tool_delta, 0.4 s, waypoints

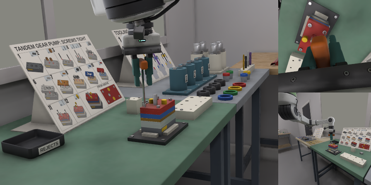R 0 172 929, 0 100 0, -99 0 -15, 21. Base. Camera 1169, -1 21 98, 100 6 0

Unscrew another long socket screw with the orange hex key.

R500500502500500394479 B500500500
